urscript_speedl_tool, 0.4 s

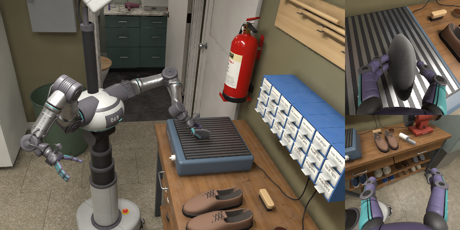R -307 761 803, 84 50 -20, -20 -5 -98, 83, tips 0 -50 96, 8 49 97, -8 49 97. L 194 869 1209, 73 65 -20, -27 0 -96, 43, tips 0 29 96, 8 -26 97, -8 -25 96. Camera 1026, 3 54 84, 100 -6 0

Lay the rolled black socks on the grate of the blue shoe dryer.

speedl(in_tool([0.000, 0.000, 0.000, 0.00, 0.00, 0.00]), a=5) # right
rq_move(0) # right
set_thumb([0.000, 0.000, 0.000]) # right
set_index([0.000, 0.000, 0.000]) # right
set_middle([0.000, 0.000, 0.000]) # right
speedl(in_tool([-0.049, -0.033, 0.047, -0.03, 0.00, 0.02]), a=5) # left
rq_move(169) # left
set_thumb([0.000, 0.000, 0.000]) # left
set_index([0.000, 0.000, 0.000]) # left
set_middle([0.000, 0.000, 0.000]) # left
